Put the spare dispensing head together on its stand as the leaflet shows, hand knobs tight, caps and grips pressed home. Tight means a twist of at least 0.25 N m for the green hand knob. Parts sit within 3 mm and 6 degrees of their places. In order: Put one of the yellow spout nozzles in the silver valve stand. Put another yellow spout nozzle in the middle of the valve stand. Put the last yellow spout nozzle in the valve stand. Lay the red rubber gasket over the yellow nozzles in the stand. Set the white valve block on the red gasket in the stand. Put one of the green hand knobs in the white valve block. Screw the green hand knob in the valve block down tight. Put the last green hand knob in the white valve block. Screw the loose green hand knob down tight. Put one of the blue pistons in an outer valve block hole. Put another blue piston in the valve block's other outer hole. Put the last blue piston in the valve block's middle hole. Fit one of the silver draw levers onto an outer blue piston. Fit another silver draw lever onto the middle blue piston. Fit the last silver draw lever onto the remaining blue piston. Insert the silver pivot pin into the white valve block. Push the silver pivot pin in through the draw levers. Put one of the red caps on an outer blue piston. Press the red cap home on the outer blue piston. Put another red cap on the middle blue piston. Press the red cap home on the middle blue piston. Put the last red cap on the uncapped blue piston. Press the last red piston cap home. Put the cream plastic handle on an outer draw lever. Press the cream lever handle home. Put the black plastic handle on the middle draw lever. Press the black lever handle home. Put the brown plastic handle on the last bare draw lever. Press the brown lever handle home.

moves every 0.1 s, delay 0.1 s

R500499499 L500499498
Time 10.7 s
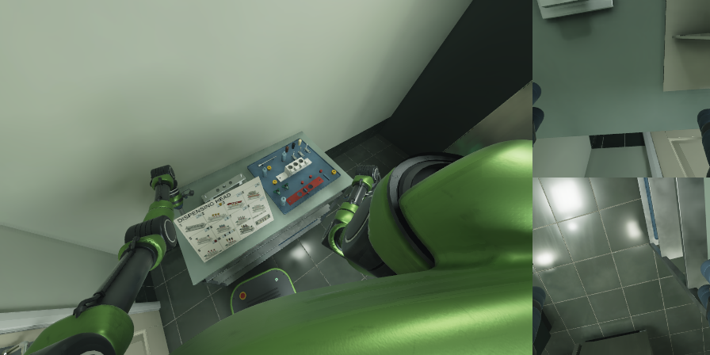C556 R613715342500600500463500593126t500425646i512574647m488574647e558651287 L391714342500600500538500407126t500575645i512426647m488426647e414628283 E478557

L498499498
R500498498 L495498498501500500500
R501498497 L489498498503500501500
R501496495 L482497498505500502500
R502495495500499500500 L472497497507500503500
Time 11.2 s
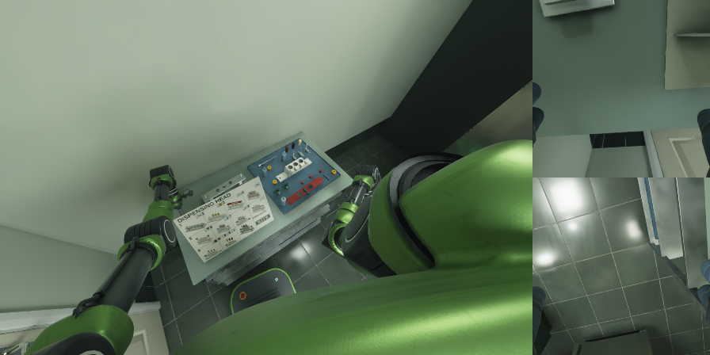C556 R613715342500600500463500593126t500425646i512574647m488574647e558651287 L389714342499600501538502407126t500575645i512426647m488426647e414629282 E478557

R502494494 L462496497509500504500
R503494494500498500500 L456495495510500504500
R503494493 L454494493511499505500
R503494493 L455493489512498505500
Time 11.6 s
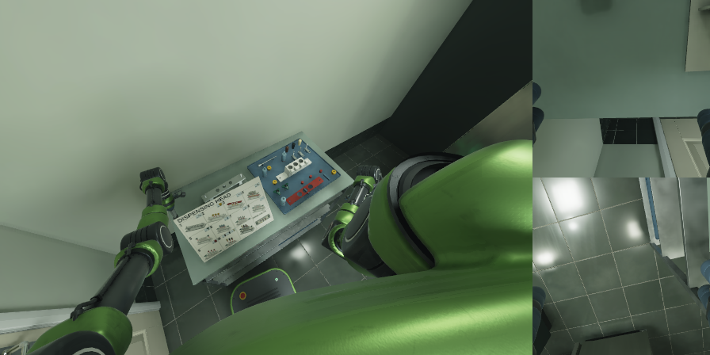C556 R614713340500600499461500592126t500425646i512574647m488574647e558651286 L377713342495599511537512408126t500575645i512426647m488426647e410632277 E478557

R504494493500499500500 L457492485512497506500
R504494493 L459491480513496506500
R505494493500498500500 L460490474513495507500
R505493494 L463490469513493507500
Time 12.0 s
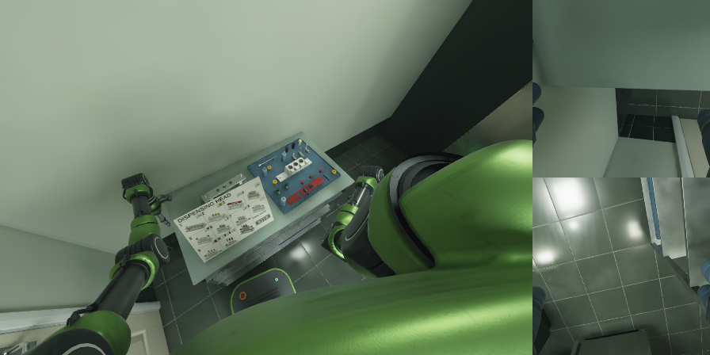C556 R615711339500600499460500592126t500425646i512574647m488574647e558651285 L363711338489596524539527412126t500575645i512426647m488426647e409638267 E478557

R505493494 L467490466513493507500
R504494493500499500500 L474490462513493507500
R504494493500499500500 L481490458513493507500
R504494493 L491490454512494507500
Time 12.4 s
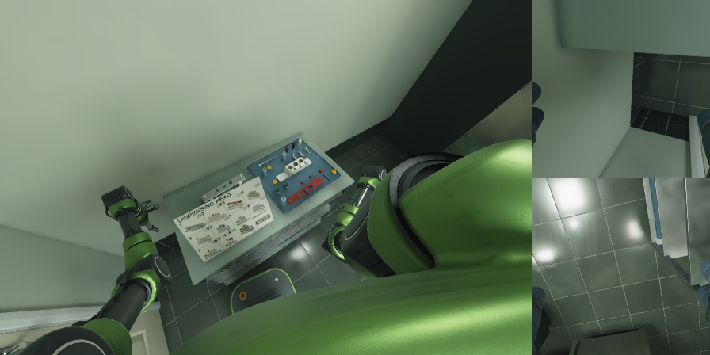C556 R617709337500600499459500591126t500425646i512574647m488574647e558652284 L352707328480591537543542420126t500575645i512426647m488426647e412646253 E478557

R504494494500498500500 L500490452511494507500
R503494494 L508491451509495506500
R504494494 L513492451508496506500
R504494493500499500500 L515493451508496506500
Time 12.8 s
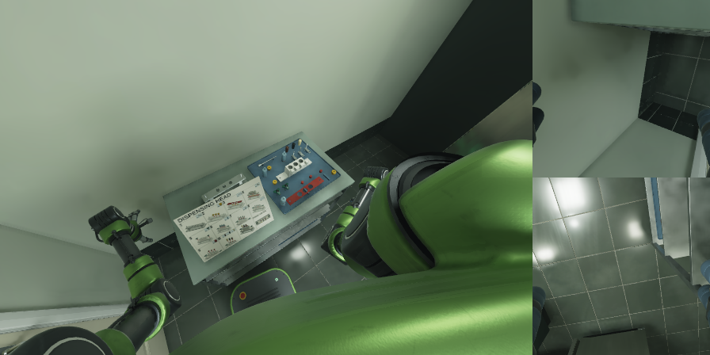C556 R618708335500600499457500590126t500425646i512574647m488574647e558652283 L352704313471584546544555429126t500575645i512426647m488426647e423653237 E478557

R504494493 L517493452508496506500
R504494493500498500500 L517493453508496505500
R504493493 L516493454508496505500
R504493494 L513494457507496505500
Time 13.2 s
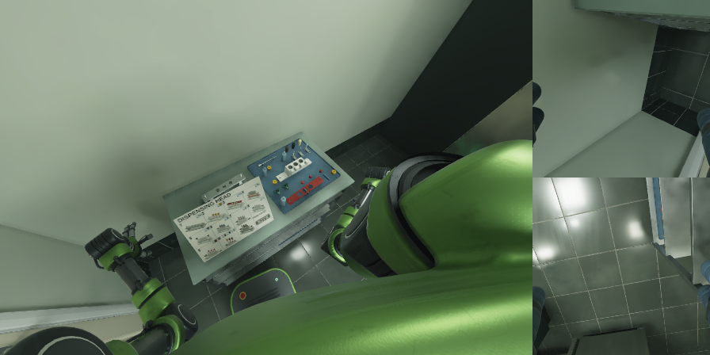C556 R619706333499600499456500590126t500425646i512574647m488574647e557652283 L356702297464577552544563436126t500575645i512426647m488426647e437655224 E478557

R503495495 L511495463506497504500
R502497495500499500500 L508497471505498503500
R501498496 L506498480504498503500
L503499488
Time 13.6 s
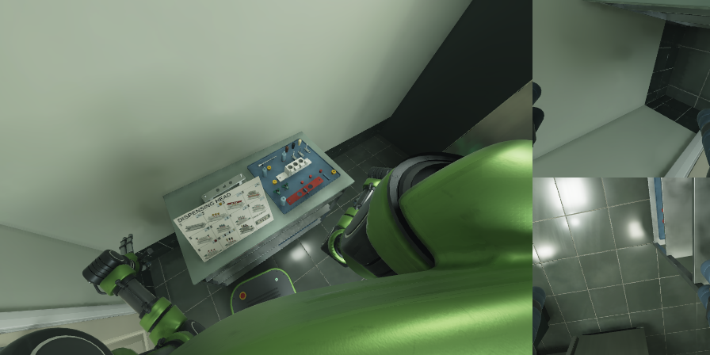C556 R620704332499600499455500589126t500425646i512574647m488574647e557652282 L360700286459572556543570442126t500575645i512426647m488426647e447655217 E478557

L502499494501499501500
hold
hold
hold
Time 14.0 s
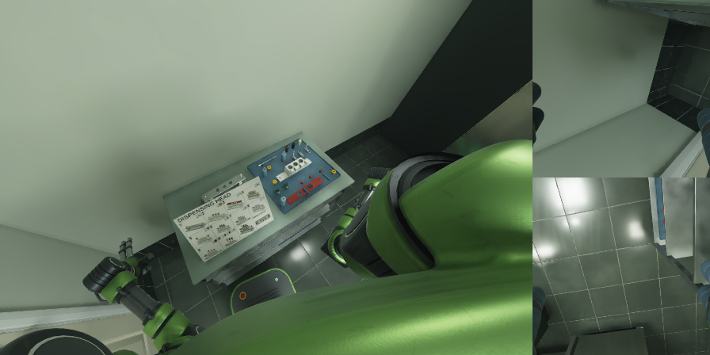C556 R620704332499600499455500589126t500425646i512574647m488574647e557652282 L360700284457571556543571444126t500575645i512426647m488426647e449655216 E478557

hold
hold
R500499498 L499500498
R500498497
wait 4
B500499503
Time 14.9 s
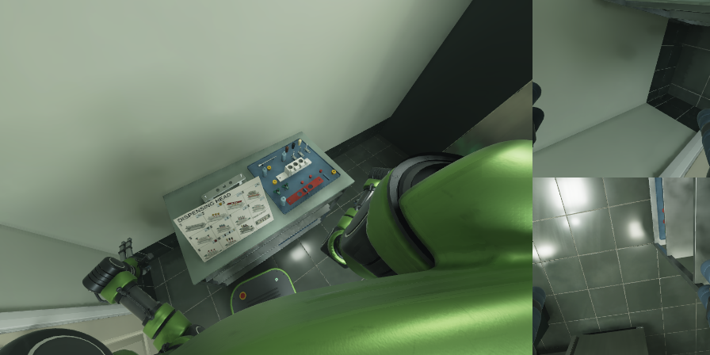C556 R620704332500600499455500589126t500425646i512574647m488574647e557652282 L360700284457571556543571444126t500575645i512426647m488426647e449655216 E478557

B499497510
B498495521
B498492532
L501499498 B497489542
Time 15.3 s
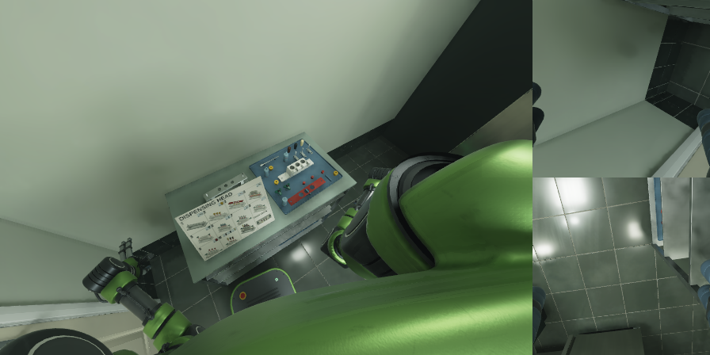C556 R619704334500600499453500588126t500425646i512574647m488574647e556652284 L360700281456571555544571445126t500575645i512426647m488426647e451655215 E478557

B496486551
B496484560
B496482567
B495480573
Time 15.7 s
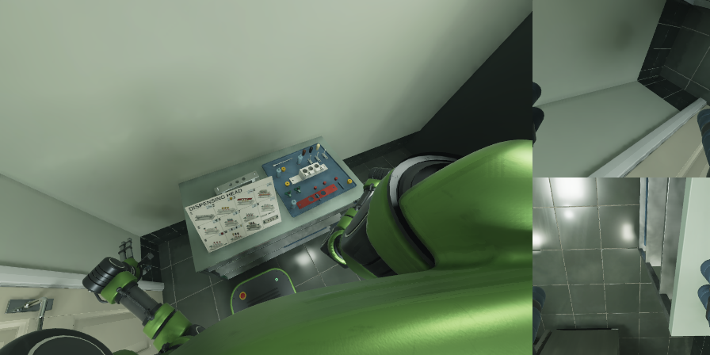C556 R617704338500600499450500587126t500425646i512574647m488574647e556652287 L360700277454571554545571446126t500575645i512426647m488426647e453655213 E478557

B495479578
B495478582
B495478583
B495478583
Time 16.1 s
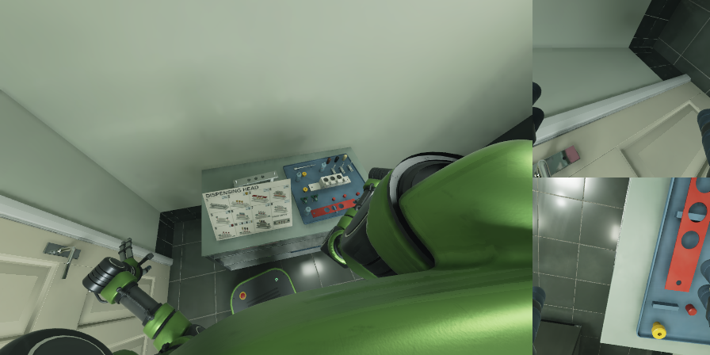C556 R618703343500600499447500585126t500425646i512574647m488574647e558651290 L362699274453571553547571447126t500575645i512426647m488426647e458654213 E478557

B495478582
B495478580
B495479575
B496481570
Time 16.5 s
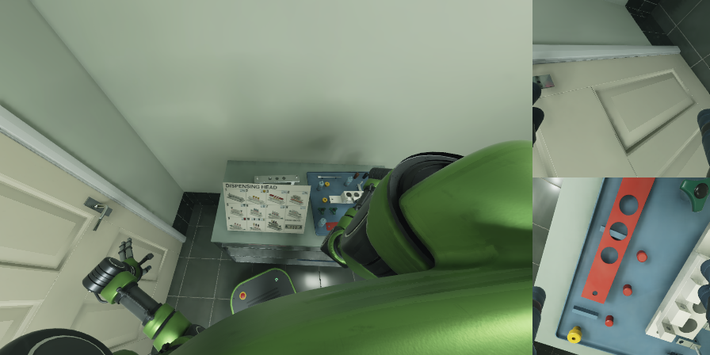C557 R622705340500600499448500585126t500425646i512574647m488574647e562654287 L366701272453571553547571447126t500575645i512426647m488426647e461656211 E478557

B496483563
B497486555
B497488546
B497491537
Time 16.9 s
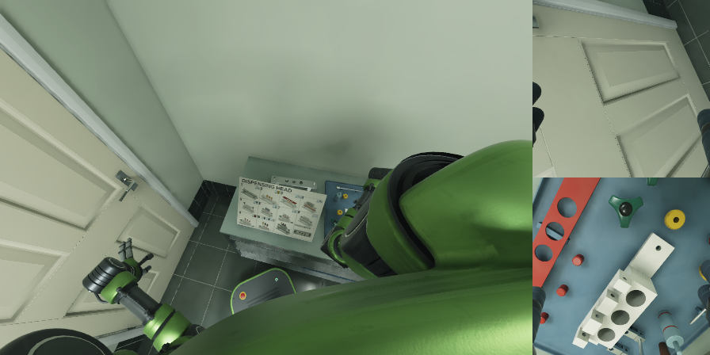C557 R622705334499600499451500587126t500425646i512574647m488574647e560654283 L364701277455571555545571445126t500575645i512426647m488426647e456656212 E478557

B498493526
B499496515
hold
hold
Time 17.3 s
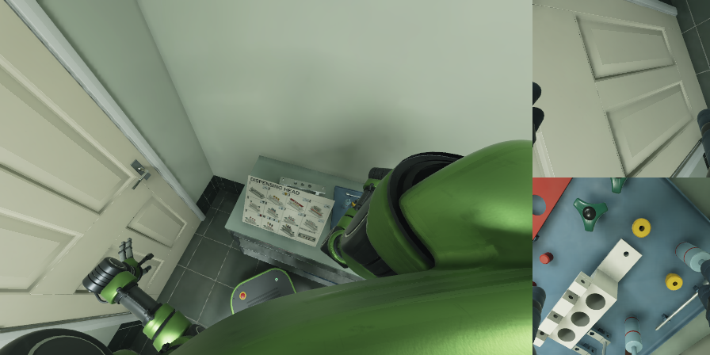C556 R625706335499600499453500588126t500425646i512574647m488574647e562654284 L365701284456571556543571444126t500575645i512426647m488426647e455656217 E478557

hold
hold
hold
hold
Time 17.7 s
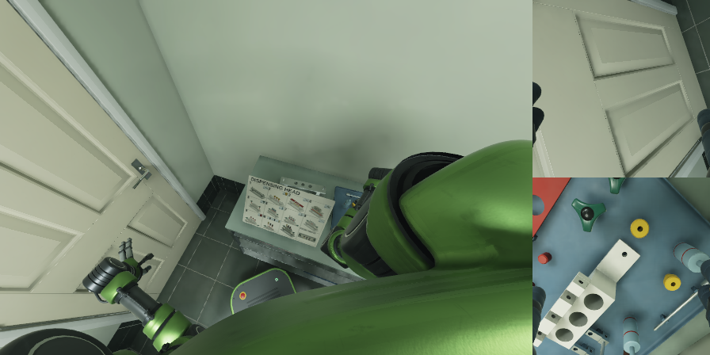C556 R625706334500600499454500589126t500425646i512574647m488574647e562654284 L366702284457571556543571444126t500575645i512426647m488426647e455656217 E478557

E494500
E473498
E442497
E412495
E399494
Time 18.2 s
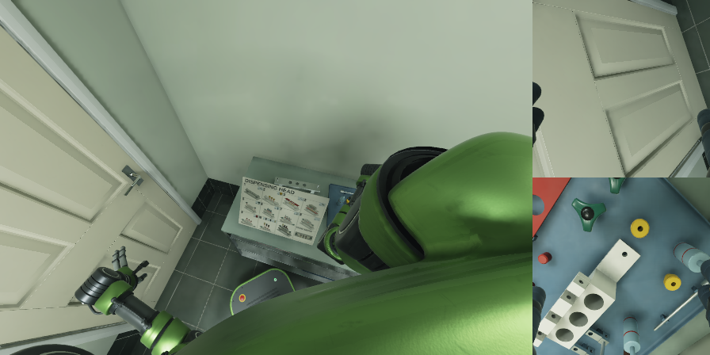C556 R620706340500600499449500586126t500425646i512574647m488574647e559654287 L363702277454571554546571446126t500575645i512426647m488426647e456656215 E470556

E408495
E437496
hold
hold
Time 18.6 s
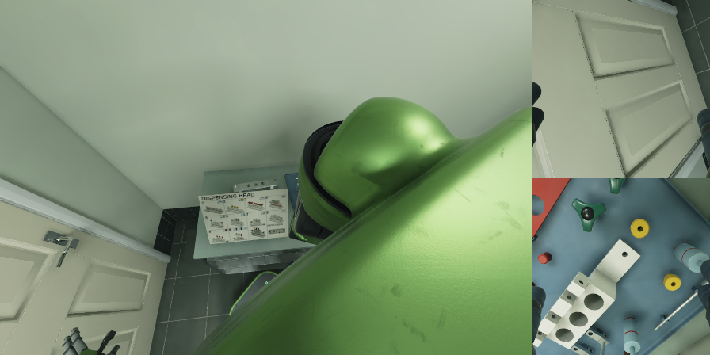C555 R572706380500600499420500560126t500425646i512574647m488574647e536654308 L358702224437571532563571468126t500575645i512426647m488426647e468656202 E449555

hold
hold
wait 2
R500501499t500503500i500497500m500497500
R498503498500501500500t500512500i500489500m500489500
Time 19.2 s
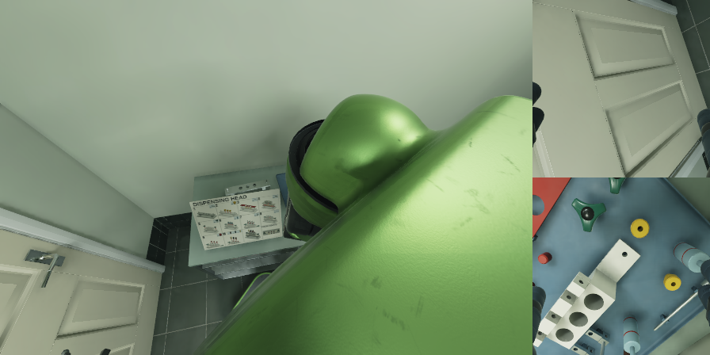C555 R560706385500600499416500554126t500425646i512574647m488574647e531654310 L360702213435571527565571473126t500575645i512426647m488426647e470657199 E448555

R496508497500502500500i500488500m500488500
R494513496500504500500t500511499i500489499m500489499
R491520495501506500500t500510499i500490499m500490499
R489525495501507500500t500511500i500489500m500489500
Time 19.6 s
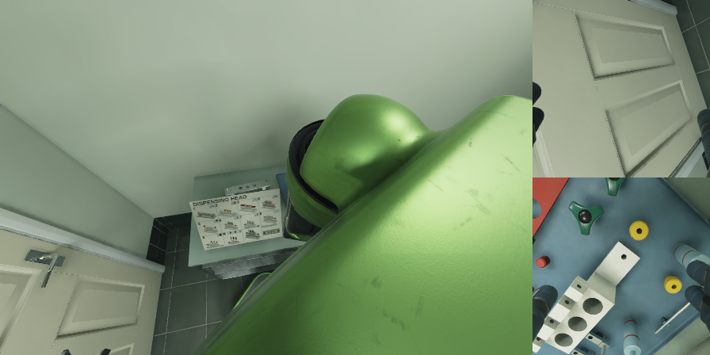C555 R559709384500600499417500556104t500439646i512560647m488560647e530654310 L360702213435571527565571473126t500575645i512426647m488426647e470657199 E448555

R487527495501507500500t500512500i500488500m500488500
R487527496500507500500t500513500i500487500m500487500
R486528495500508500500t500512500i500488500m500488500
R485529495500508500500t500512500i500488500m500488500
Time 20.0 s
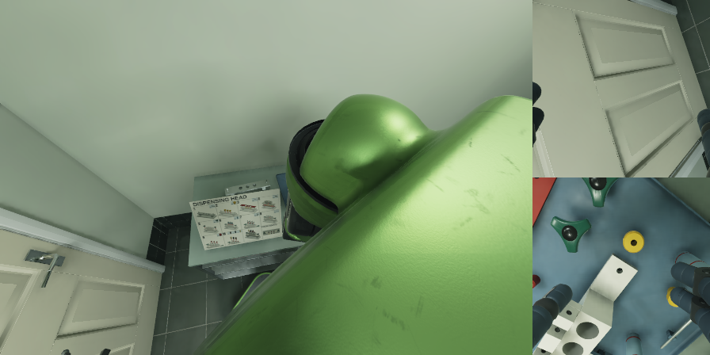C555 R555718383500600500422500563075t500453645i512546646m488546646e529654309 L360702213435571527565571473126t500575645i512426647m488426647e470657199 E448555

R486526495501507500500t500512500i500488500m500488500
R488521497501505500500t500504500i500497500m500497500
R492514498501504501500t500512498i500491499m500491499
R495509499t500501500i500499500m500499500
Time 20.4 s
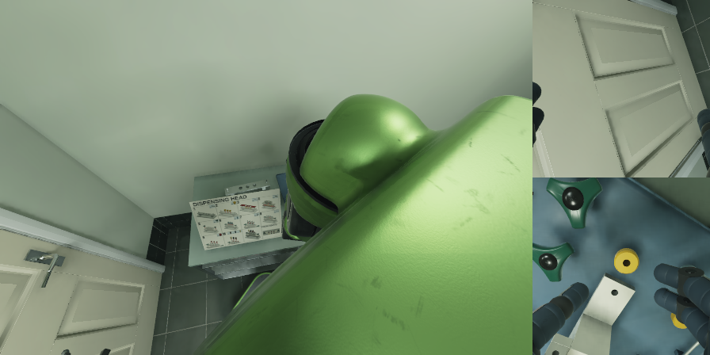C555 R550726382500600500427500569054t500464645i512535647m488535647e529654310 L360702213435571527565571473126t500575645i512426647m488426647e470657199 E448555

R498504499500502501500t500511498i500491499m500491499
Rt500499501i500499501m500499501
Rt500507499i500494499m500494499
Rt500496501i500502500m500502500
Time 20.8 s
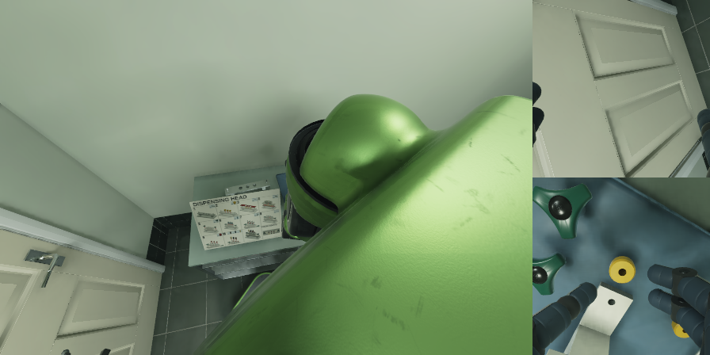C555 R549728382500600500429500570041t500471645i512529646m488529646e529654310 L360702213435571527565571473126t500575645i512426647m488426647e470657199 E448555

hold
Ri500503501m500503501
hold
R501501499
R501503500
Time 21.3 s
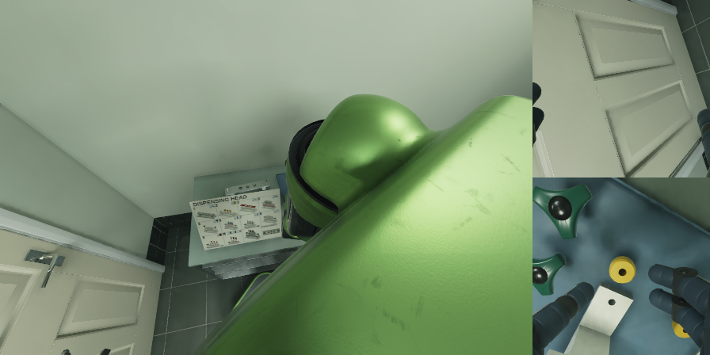C555 R549728382500600500429500570046t500468645i512531647m488531647e529654310 L360702213435571527565571473126t500575645i512426647m488426647e470657199 E448555

R501507499
R500511499
R501514499
R501516499
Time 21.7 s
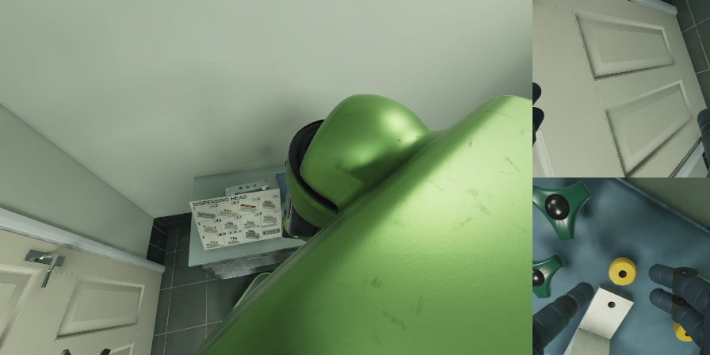C555 R549731382499600500429500570046t500468645i512531647m488531647e529654311 L360702213435571527565571473126t500575645i512426647m488426647e470657199 E448555

R501517499500500499500
R501517499
R501515499
R502511498
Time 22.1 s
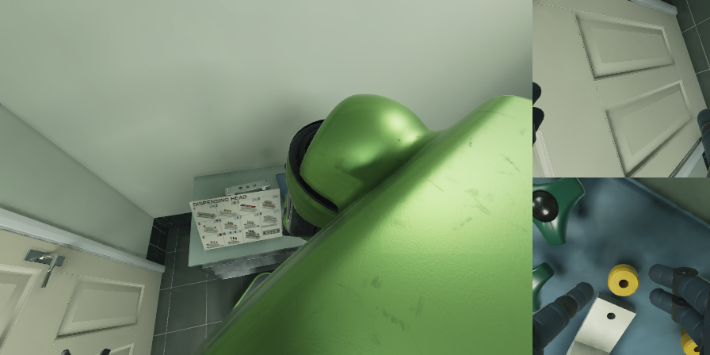C555 R550736382500600500429500570046t500468645i512531647m488531647e529653314 L360702213435571527565571473126t500575645i512426647m488426647e470657199 E448555

R501507498
R501504498
hold
hold
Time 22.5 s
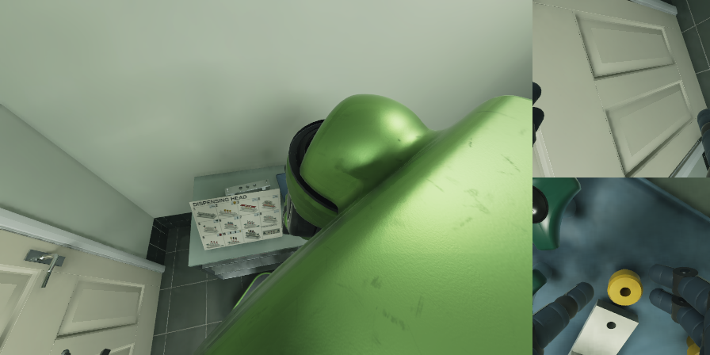C555 R550739382500600500429500570046t500468645i512531647m488531647e529653314 L360702213435571527565571473126t500575645i512426647m488426647e470657199 E448555

hold
Rt500505500i500495500m500495500
hold
Rt500505500i500495500m500495500
Rt500505500i500494500m500494500
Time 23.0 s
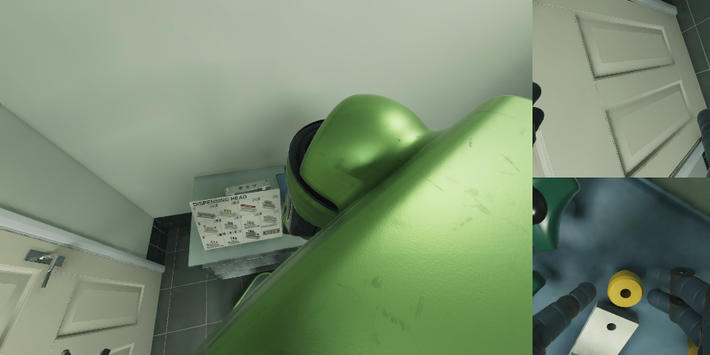C555 R550739382500600500429500570039t500472645i512528647m488528647e529653314 L360702213435571527565571473126t500575645i512426647m488426647e470657199 E448555

Rt500505500i500495500m500495500
Rt500505500i500494500m500494500
Rt500505500i500494500m500494500
Rt500505500i500494500m500494500
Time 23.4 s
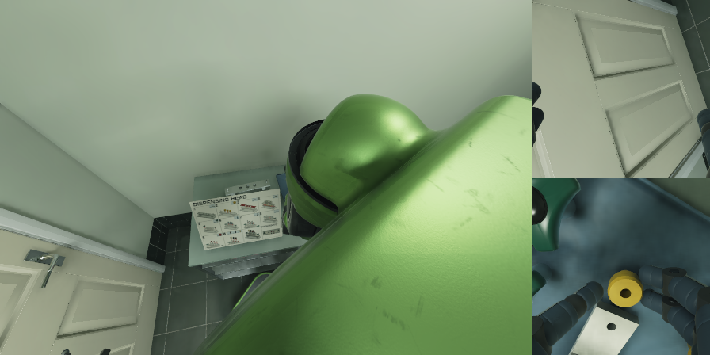C555 R550739382500600500429500570027t500477645i512522647m488522647e529653314 L360702213435571527565571473126t500575645i512426647m488426647e470657199 E448555

Rt500505500i500494500m500494500
Rt500502499i500498499m500498499
Rt500507497i500494497m500494497
Rt500512495i500491496m500491496
